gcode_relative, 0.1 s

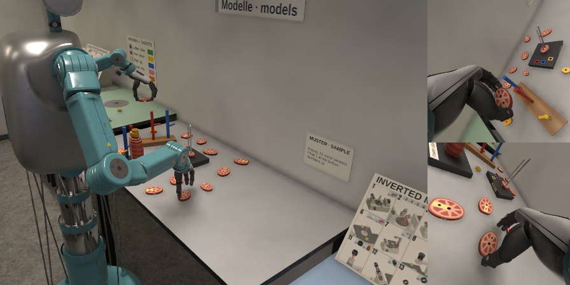R 357 -230 38, 0 0 -100, 73 68 0, 80, tips 15 -1 125, 22 94 126, 4 94 126. L 426 325 230, 1 0 -100, -93 36 -1, 55, tips 15 -10 124, 21 -79 125, 4 -80 125. Base. Camera -146 -1298 750, 46 79 -41, 86 -51 0

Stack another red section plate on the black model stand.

T1 G91 G1 X0.0 Y0.0 Z0.0 A0.0 B0.0 C0.0 S79.3
T2 G91 G1 X4.8 Y-18.7 Z-0.5 A0.1 B-0.2 C-3.8 S40.0
